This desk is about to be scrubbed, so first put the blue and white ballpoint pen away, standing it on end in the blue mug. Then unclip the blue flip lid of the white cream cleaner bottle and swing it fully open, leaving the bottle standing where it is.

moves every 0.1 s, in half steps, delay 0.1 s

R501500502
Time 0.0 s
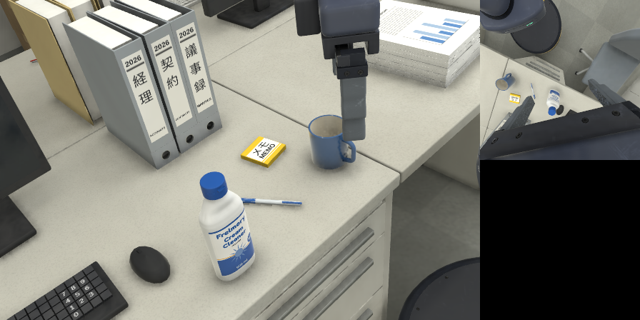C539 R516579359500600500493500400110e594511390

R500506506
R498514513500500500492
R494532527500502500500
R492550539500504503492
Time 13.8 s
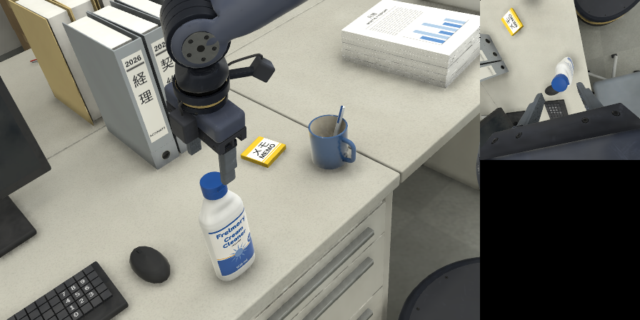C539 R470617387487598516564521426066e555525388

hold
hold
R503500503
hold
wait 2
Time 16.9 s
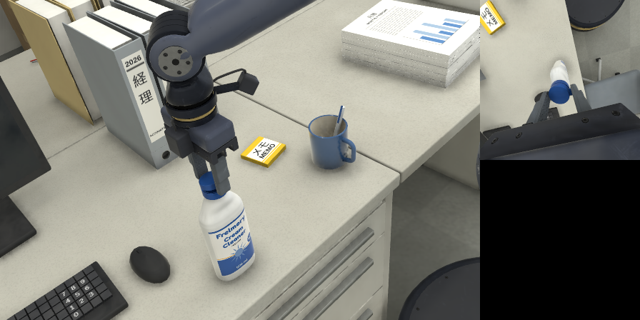C539 R469628388502600498566497425043e543534393

R500494503479500482500
R501496502483500486500
R501496502486500491500
R501498502493500495500
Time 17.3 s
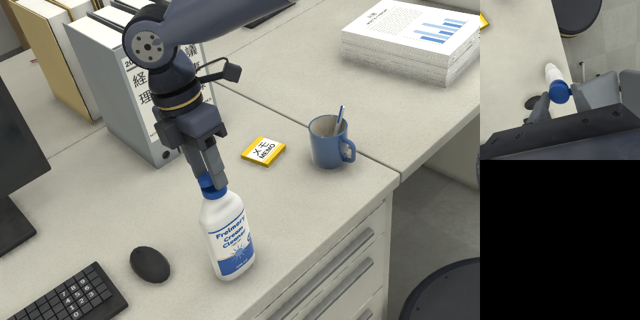C539 R469627389514598483564478427043e539538396

R501498502499500498515
R503500500500500500511
hold
R501498502
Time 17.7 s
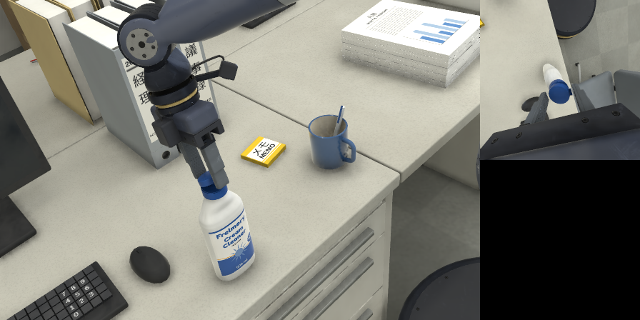C539 R469627389516597481564476427054e538539397

hold
hold
hold
R501498502505500506500
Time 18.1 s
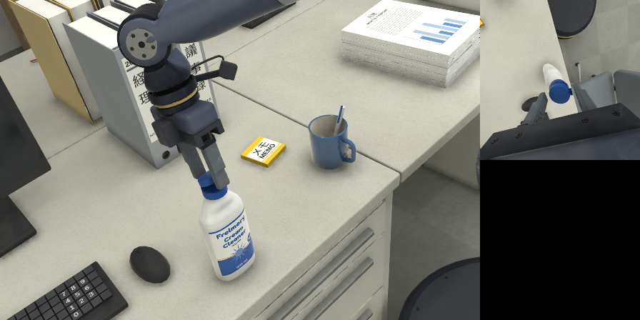C539 R469627389516597482564476427054e538539397

R501498502512500511500
R501494502519500515500
R501494502524500521504
R501494502527500524500
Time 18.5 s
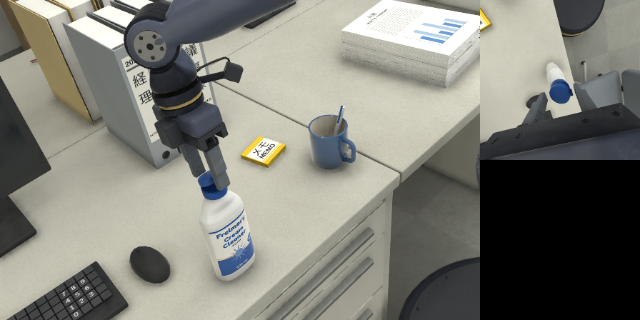C539 R468627389506599492566490425054e543534393

R500494503527500522500
R498490507524500519497
R495486510517500514500
R492480512508500509500
